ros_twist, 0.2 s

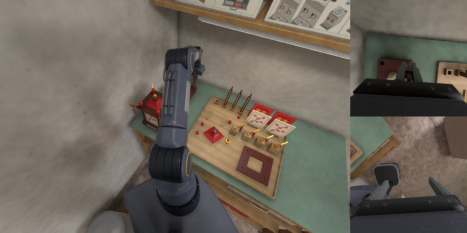R 342 -464 417, 0 0 -100, 0 -100 0, 110. L 500 697 130, 29 17 -94, 51 -86 0, 15. Base. Head 62 55. Camera 6 64 793, 27 51 -82, 88 -47 0

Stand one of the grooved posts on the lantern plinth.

right_twist: {linear: {x: 0.000, y: 0.000, z: 0.000}, angular: {x: 0.00, y: 0.00, z: 0.00}}
right_gripper: {position: 0.110}
left_twist: {linear: {x: -0.002, y: 0.001, z: -0.009}, angular: {x: 0.00, y: 0.00, z: 0.00}}
left_gripper: {position: 0.000}
cmd_vel: {linear: {x: 0.000, y: 0.000}, angular: {z: 0.00}}
head: {pan: 0.00, tilt: 0.00}
